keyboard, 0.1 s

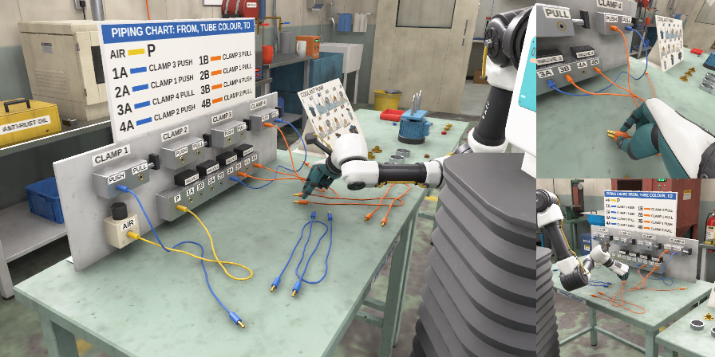R 110 491 1081, -47 88 3, 6 0 100, 1, tips 15 36 124, 16 57 125, 7 45 62, -10 42 56, -22 42 51. Base. Camera 528, 0 38 92, 100 -1 0

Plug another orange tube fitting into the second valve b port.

> a4 r6 e1 x1
